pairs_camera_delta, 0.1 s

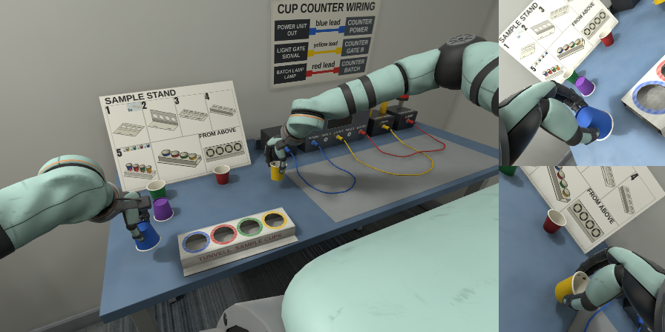R 76 0 712, 4 86 51, -53 -42 74, 37, tips 13 13 105, 18 60 105, 4 64 105. L -219 128 503, 15 84 52, 22 49 -84, 33, tips 13 -15 104, 18 -61 105, 4 -61 105. Base. Camera 444, -4 -86 -51

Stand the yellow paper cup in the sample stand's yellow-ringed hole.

R: position x=-2 y=-2 z=-15 rotation rx=-0.1 ry=+0.0 rz=+0.0 grip=-15 thumb thumb_x=+0 thumb_y=+3 thumb_z=+0 index index_x=+0 index_y=-1 index_z=+0 middle middle_x=+0 middle_y=-1 middle_z=+0 | L: position x=+8 y=-14 z=-2 rotation rx=+2.4 ry=+3.7 rz=-7.4 grip=-15 thumb thumb_x=+0 thumb_y=-3 thumb_z=+0 index index_x=+0 index_y=+2 index_z=-1 middle middle_x=+0 middle_y=+1 middle_z=+0
